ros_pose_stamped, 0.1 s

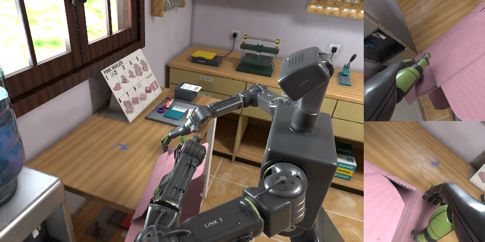R 477 -219 838, 0 14 -99, 99 13 2, 70, tips 15 4 124, 21 89 126, 4 90 125, -12 90 122, -27 91 109. L 329 124 927, -32 -9 -94, -94 -8 33, 0, tips 65 -95 80, 23 -80 105, 5 -83 111, -13 -78 106, -31 -69 91. Base. Camera 114 782 1644, 27 -81 -52, -94 -35 5
right_pose: {position: {x: 0.4772, y: -0.2194, z: 0.8379}, orientation: {x: -0.656, y: -0.752, z: -0.054, w: 0.044}}
right_gripper: {position: 0.0699}
right_thumb: {thumb_x: 0.0149, thumb_y: 0.0044, thumb_z: 0.1242}
right_index: {index_x: 0.0213, index_y: 0.0890, index_z: 0.1258}
right_middle: {middle_x: 0.0041, middle_y: 0.0896, middle_z: 0.1248}
right_ring: {ring_x: -0.0124, ring_y: 0.0899, ring_z: 0.1217}
right_little: {little_x: -0.0273, little_y: 0.0906, little_z: 0.1087}
left_pose: {position: {x: 0.3287, y: 0.1238, z: 0.9267}, orientation: {x: 0.730, y: -0.663, z: -0.088, w: 0.143}}
left_gripper: {position: 0.0000}
left_thumb: {thumb_x: 0.0647, thumb_y: -0.0953, thumb_z: 0.0802}
left_index: {index_x: 0.0227, index_y: -0.0802, index_z: 0.1048}
left_middle: {middle_x: 0.0053, middle_y: -0.0833, middle_z: 0.1106}
left_ring: {ring_x: -0.0133, ring_y: -0.0778, ring_z: 0.1059}
left_little: {little_x: -0.0314, little_y: -0.0689, little_z: 0.0907}
base: {forward: 0.0000, left: 0.0000, turn_left: 0.000}

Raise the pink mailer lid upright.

right_pose: {position: {x: 0.4753, y: -0.2193, z: 0.8275}, orientation: {x: -0.654, y: -0.753, z: -0.054, w: 0.047}}
right_gripper: {position: 0.0688}
right_thumb: {thumb_x: 0.0142, thumb_y: 0.0073, thumb_z: 0.1251}
right_index: {index_x: 0.0212, index_y: 0.0889, index_z: 0.1258}
right_middle: {middle_x: 0.0044, middle_y: 0.0932, middle_z: 0.1255}
right_ring: {ring_x: -0.0124, ring_y: 0.0900, ring_z: 0.1217}
right_little: {little_x: -0.0273, little_y: 0.0922, little_z: 0.1081}
left_pose: {position: {x: 0.3312, y: 0.1077, z: 0.9087}, orientation: {x: 0.725, y: -0.668, z: -0.087, w: 0.141}}
left_gripper: {position: 0.0005}
left_thumb: {thumb_x: 0.0649, thumb_y: -0.0951, thumb_z: 0.0803}
left_index: {index_x: 0.0232, index_y: -0.0801, index_z: 0.1054}
left_middle: {middle_x: 0.0056, middle_y: -0.0833, middle_z: 0.1109}
left_ring: {ring_x: -0.0132, ring_y: -0.0785, ring_z: 0.1058}
base: {forward: -0.0001, left: 0.0001, turn_left: 0.000}
